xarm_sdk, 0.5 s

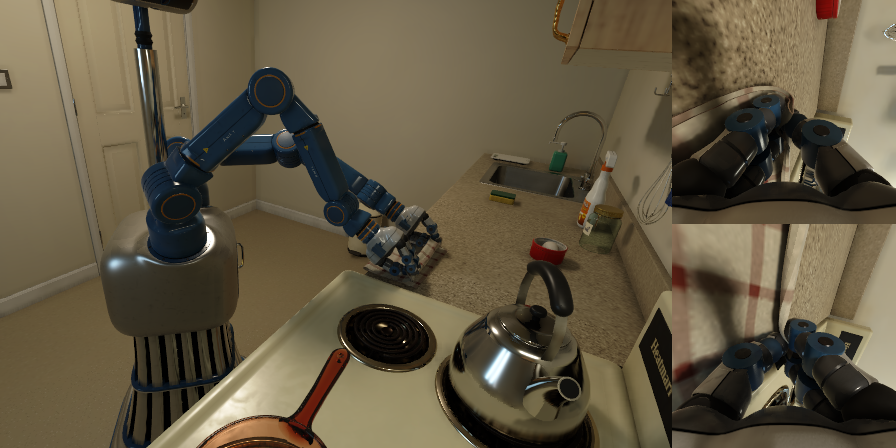R 573 -380 31, 69 -50 -53, 43 -31 85, 0, tips 0 -7 116, 16 8 120, -17 8 119. L 717 -240 30, 68 -61 -41, 30 -28 91, 0, tips 0 6 116, 17 -8 120, -18 -8 119. Camera 157 -1069 471, 28 87 -40, 96 -27 8
right.set_servo_cartesian([573.4, -379.7, 31.0, 121.8, -0.1, 54.1])
right.set_gripper_position(0)
right.move_thumb(0.0, -7.1, 115.9)
right.move_index(16.3, 8.4, 119.7)
right.move_middle(-17.0, 7.7, 119.5)
left.set_servo_cartesian([717.2, -240.0, 30.3, 114.2, -0.3, 47.6])
left.set_gripper_position(0)
left.move_thumb(0.0, 6.2, 116.4)
left.move_index(17.0, -7.9, 119.6)
left.move_middle(-18.0, -7.6, 119.4)

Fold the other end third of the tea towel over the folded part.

right.set_servo_cartesian([564.4, -371.0, 22.4, 121.8, -0.1, 54.1])
right.move_thumb(0.0, 0.7, 110.8)
right.move_index(15.3, 2.2, 116.6)
right.move_middle(-15.6, 2.3, 116.2)
left.set_servo_cartesian([706.4, -228.8, 20.0, 114.3, -0.3, 47.6])
left.move_thumb(0.0, -2.9, 110.6)
left.move_index(14.8, -1.9, 116.8)
left.move_middle(-15.6, -2.8, 117.4)
